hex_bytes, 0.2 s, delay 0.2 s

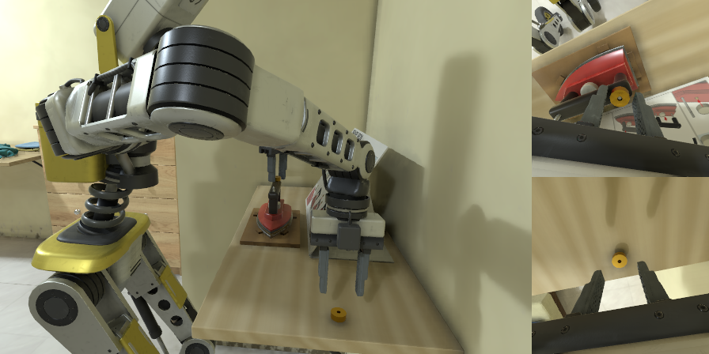R 130 302 474, -1 99 -11, 99 0 -10, 48. L 37 231 926, 0 100 0, 67 0 74, 36. Base. Camera 363, 0 24 97, 100 -2 0

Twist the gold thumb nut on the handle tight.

80080080080080080090C8008008007FC7FD267AB6800800800
